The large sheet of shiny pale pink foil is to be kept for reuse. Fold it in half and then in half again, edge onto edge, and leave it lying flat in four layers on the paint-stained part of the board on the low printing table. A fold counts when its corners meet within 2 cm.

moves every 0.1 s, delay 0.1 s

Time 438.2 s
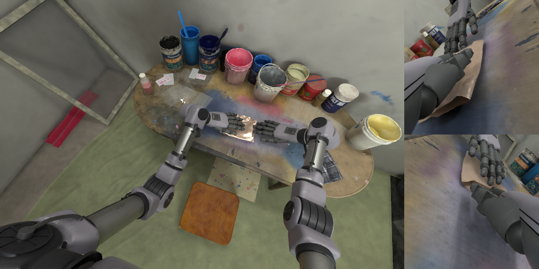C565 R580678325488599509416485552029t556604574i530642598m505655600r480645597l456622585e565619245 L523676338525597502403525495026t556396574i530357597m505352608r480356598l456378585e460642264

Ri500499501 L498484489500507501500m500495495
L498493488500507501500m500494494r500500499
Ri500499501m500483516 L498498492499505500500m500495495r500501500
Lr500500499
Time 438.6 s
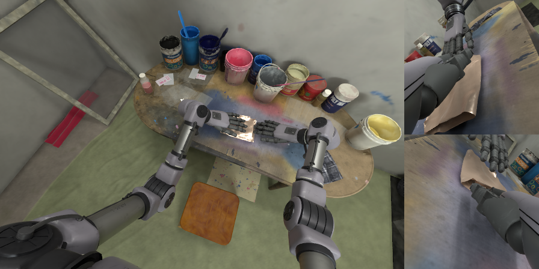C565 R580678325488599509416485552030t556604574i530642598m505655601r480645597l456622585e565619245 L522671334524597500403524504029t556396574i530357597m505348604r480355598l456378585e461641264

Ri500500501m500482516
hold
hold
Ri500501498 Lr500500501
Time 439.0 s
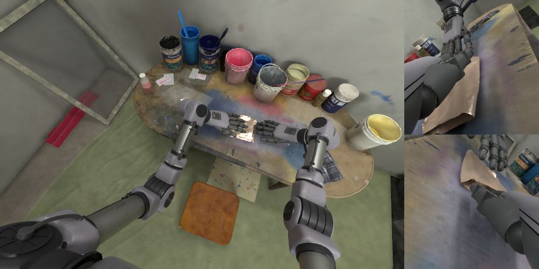C565 R580678325488599509416485552030t556604574i530643598m505654601r480645597l456622585e565619245 L522671334525597499403525505029t556396574i530357597m505346602r480355597l456378585e460641264

Ri500502497m500482516 L500501498
hold
Ri500501498 L500501498
Ri500501497m500482517 L500501498
Ri500501497 Lr500500499
Ri500502496m500481517
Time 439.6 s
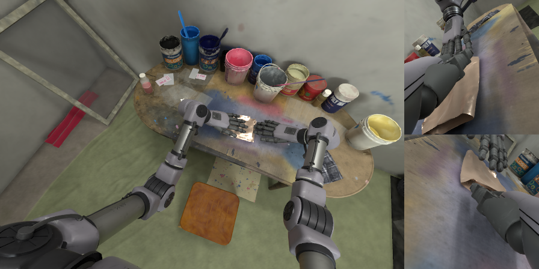C565 R580678325488599509416485552029t556604574i530642599m505654601r480645597l456622585e565619245 L522671334525597499403525505029t556396574i530357597m505346602r480355598l456378585e460641264

Ri500502496 Lr500500499
Ri500503494
Ri500503495
Ri500502498
hold
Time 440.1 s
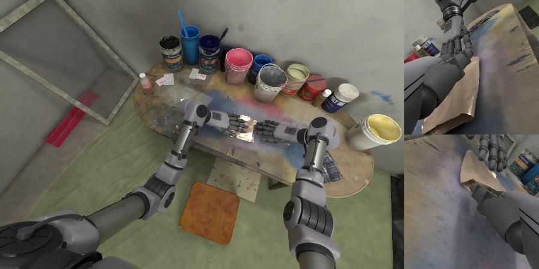C565 R580678325488599509416485552030t556604574i530643597m505654601r480645597l456622585e565619245 L522671334525597499403525505029t556396574i530357597m505346602r480355597l456378585e460641264

Ri500501498 L500503499
Ri500501498m500480517 L500506499
Ri500500499 L499509499
Ri500499501 L499510499
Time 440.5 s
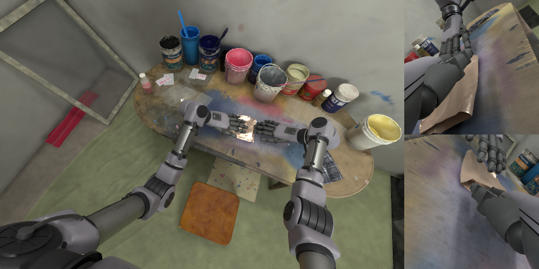C565 R580678325488599509416485552030t556604574i530644596m505654601r480645597l456622585e566619245 L522672334525597499403525505029t556396574i530357597m505346602r480355597l456378585e460641264

Rm500480518 L500511499
L500510498
L500510498
L499510499
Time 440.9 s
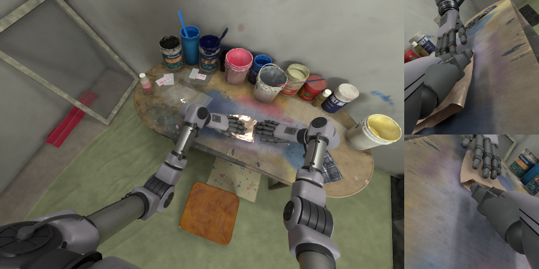C565 R580678325488599509416485552030t556604574i530643597m505654601r480645597l456622585e565619245 L522676334524597499403525505029t556396574i530357597m505346602r480355597l456378585e460642264

L499509499
Rm500479518 L499510498
L500510498
Rm500479518 L500510499m500501501
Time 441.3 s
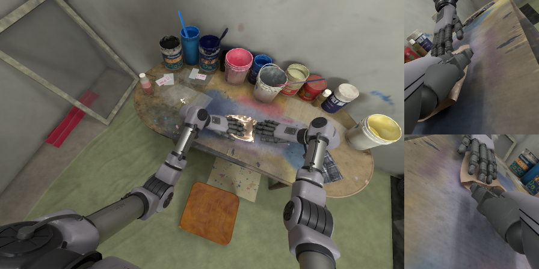C565 R580678325488599509416485552030t556604574i530643597m505654601r480645597l456622585e566619245 L522680334525597499403525505030t556396574i530357597m505345601r480355597l456378585e459642263

L501509500m500502502r500500501
L503508502i500501501m500503504
L505506505m500505505
L506505506i500503503m500506506r500503503
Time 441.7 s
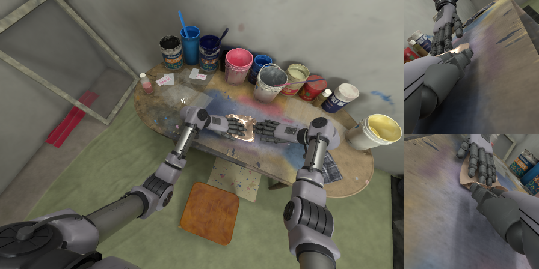C565 R580678325487599509416485552029t556604574i530643597m505653602r480645597l456622585e566619245 L524682335527596499404527505032t556396574i531355594m505343598r480353595l456378585e459642264

L505504504i500503504m500507507r500503504
L502505501m500506508r500503504
Li500503504m500506508
Lm500507508r500502502
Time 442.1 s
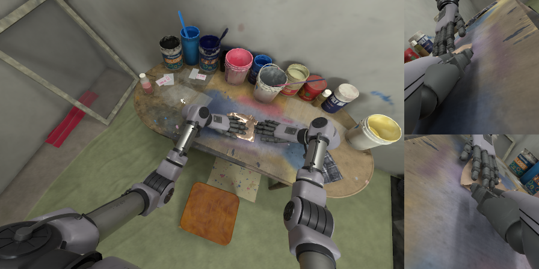C565 R580678325488599509416485552029t556604574i530643597m505653602r480645597l456622585e566619245 L525682337528596499404528506031t556396574i530356595m505344599r480354597l456378585e460640267

Lm500508508r500501501
Li500503504m500508508
Lm500508509r500501500
Lr500501500
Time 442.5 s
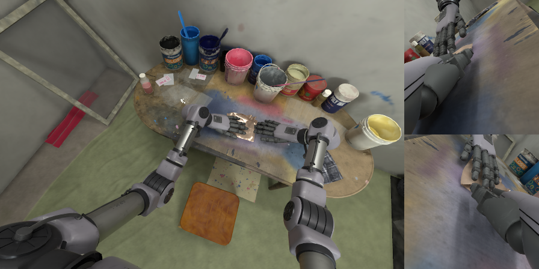C565 R580678325488599509416485552029t556604574i530643597m505653602r480645597l456622585e566619245 L525681337528596499404528506030t556396574i530356597m505345600r480355598l456378585e460640267

Li500503504r500501499
Li500503503m500508509r500501499
Li500502502r500500498
Li500501501m500509509r500499496
Li500501501r500498495
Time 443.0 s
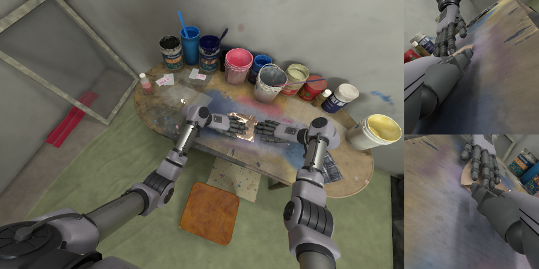C565 R580678325488599509416485552029t556604574i530643597m505653602r480645597l456622585e566619245 L526681337529596499404529506030t556396574i530357598m505346601r480356599l456378585e460640267

Lr500496492
Li500501500m500509509r500499499
Li500501500m500509510
Li500501499r500501502
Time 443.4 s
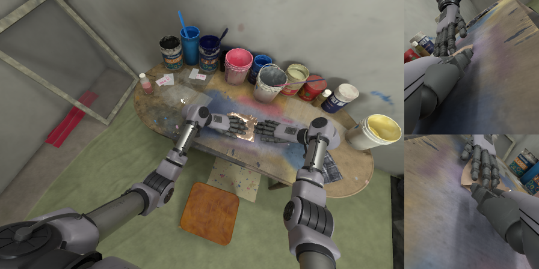C565 R580678325488599509416485552029t556604574i530643597m505653602r480645597l456622585e566619245 L526681337529596499404529506030t556396574i530357598m505346601r480352592l456378585e460640267

Li500500498r500502503
Li500499497m500510510
Li500498496
R500506494m500480518 Li500497494m500510511
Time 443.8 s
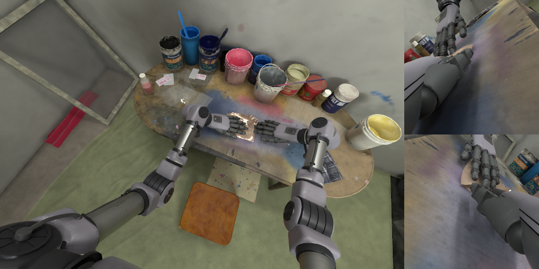C565 R580678325488599509416485552029t556604574i530643597m505653602r480645597l456622585e566619245 L525681337529596499404529506030t556396574i530357597m505345601r480355596l456378585e460640267

R501497494 Li500496493m500511511
R506487494496501497500 Li501496491r500501501
R516482496499506499500m500482515 Li500497494m500512512r500501502
R525482500501511502500m500488509 Li500501500m500513513
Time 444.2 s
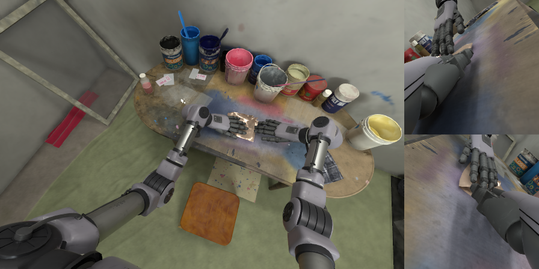C565 R581675324488599508416486553025t556604574i530643597m505645611r480645597l456622585e566620244 L525681337528596499404528506032t556396574i531353593m505345600r480354596l456378585e460640267

R519488508503514504500m500505496 Li500502504
R511494514504515505500m500516487 Lm500513513r500502502
R505499514504514504500m500516486 Li500503505m500513513r500502502
R503500510503511503500m500511490 Lm500514514
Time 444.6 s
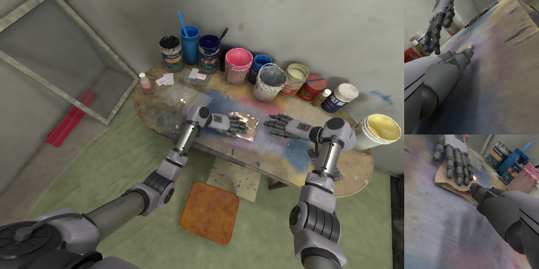C565 R588669328485598514428479567023t556604574i530643597m505641614r480645597l456622585e570620242 L526681337528596499404528505031t556396574i531354594m505345600r480355597l456378585e460640267

R501500505m500506493
Lr500502502
R499500500 Li500501501m500514514
R499501499500500500500 Li500501501m500515514
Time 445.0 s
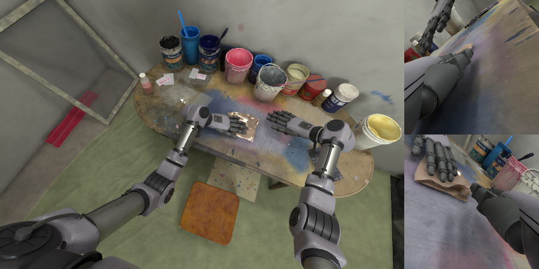C565 R589669331484597518436476573029t556604574i530643597m505652603r480645597l456622585e570621241 L526681337528596499404528505030t556396574i530356596m505346601r480355597l456378585e460640267

L498504499
R499500500 L497495499i500501501m500515514
R498499502 L497483499
R495498506 L496469500r500499500
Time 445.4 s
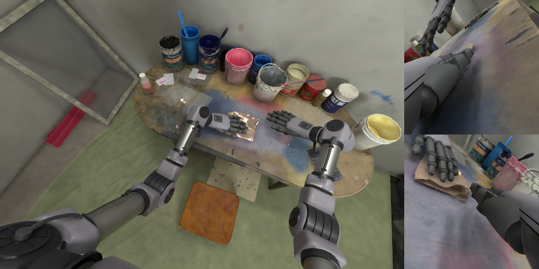C565 R589669331484597518436476573029t556604574i530643597m505653602r480645597l456622585e569621241 L526680337528596499404528505028t556396574i530357597m505349604r480357599l456378585e460640267

R493498511501500499500 L494461503500499503500i500500499m500505505r500499499
R489498516505498495500 L483470510500498501500m500494495r500499499
R485498521509495491500 L470486516500497500500i500499499m500491492r500498498
R479500525510493489500 L459497520499496499500m500491492r500497497
